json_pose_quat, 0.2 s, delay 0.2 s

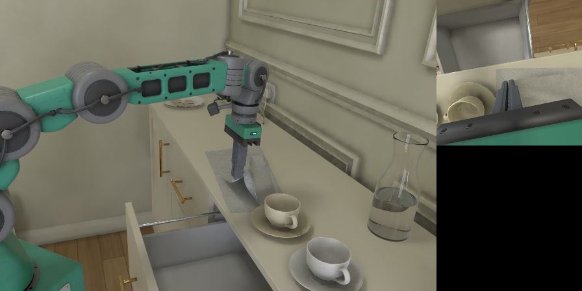R 563 -287 958, -4 4 -100, 67 75 0, 2. Camera -287 -602 1418, 84 37 -39, 42 -91 4
{"arm": {"position": [0.563, -0.287, 0.958], "rotation": [0.024, -0.357, -0.934, -0.010], "gripper": 0.002}}

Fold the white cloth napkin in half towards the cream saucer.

{"arm": {"position": [0.561, -0.286, 0.953], "rotation": [0.023, -0.357, -0.934, -0.012], "gripper": 0.004}}
